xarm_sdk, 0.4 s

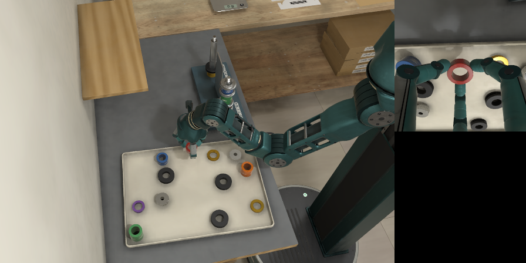R 524 -164 57, 1 0 -100, -83 56 0, 35, tips 0 -26 152, 22 13 152, -22 12 152. Base. Camera 645 484 1124, -12 -55 -83, -98 19 2
arm.set_servo_cartesian([524.2, -164.3, 57.5, -179.8, 0.2, -124.1])
arm.set_gripper_position(200)
arm.move_thumb(0.0, -26.3, 152.2)
arm.move_index(22.4, 12.9, 152.0)
arm.move_middle(-21.6, 12.4, 152.2)
base.move(0.0, 0.0, 0.0)

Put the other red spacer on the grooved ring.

arm.set_servo_cartesian([524.0, -164.3, 72.7, -180.0, -0.2, -124.1])
arm.set_gripper_position(115)
arm.move_thumb(0.0, -20.2, 150.1)
arm.move_index(14.6, 8.3, 148.7)
arm.move_middle(-14.6, 8.5, 149.3)
